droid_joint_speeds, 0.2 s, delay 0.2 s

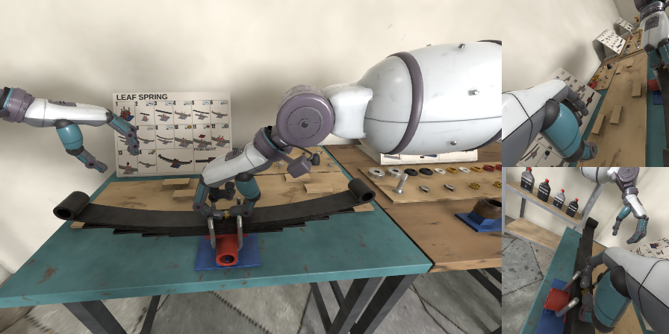R joints 149 45 -105 126 103 -41 2, 574 24 96, 1 7 -100, 24 97 7, 0, tips 21 42 133, 36 71 135, 9 56 79. L joints -24 105 70 110 116 -46 -20, 718 297 170, 17 -20 -97, -63 73 -26, 57, tips 21 -19 153, 30 -97 155, 6 -96 155. Torso joints 273. Base. Head -4 31. Camera 269 -7 395, 85 -6 -52, -7 -100 0

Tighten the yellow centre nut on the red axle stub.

[0.02, -0.02, 0.00, 0.02, -0.05, -0.01, 0.09, 1.00, 0.005, 0.000, -0.001, 0.000, 0.000, 0.000, 0.000, 0.000, 0.000, 0.00, -0.01, 0.00, 0.00, 0.01, -0.01, -0.01, 0.52, 0.000, 0.000, 0.000, 0.000, 0.000, 0.000, 0.000, 0.000, 0.000, -0.002, 0.000, 0.000, 0.00, 0.00, 0.00]
